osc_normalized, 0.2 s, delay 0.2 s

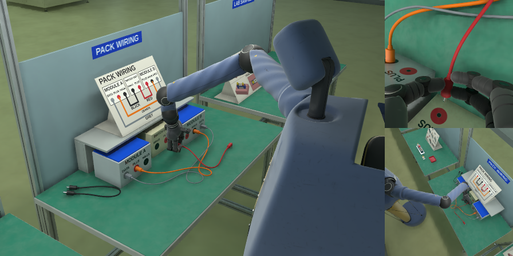R 790 -703 51, 5 -43 -90, -3 90 -43, 9, tips 0 -18 160, 15 12 160, -15 14 162. Base. Camera -50 917 1124, 38 -80 -47, -90 -43 1

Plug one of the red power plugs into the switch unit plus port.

[0.094, -0.022, -0.003, -0.003, 0.024, -0.015, 1.00, 0.000, 0.000, 0.000, 0.000, 0.000, 0.000, 0.000, 0.000, 0.000, 0.000, 0.000, -0.001]
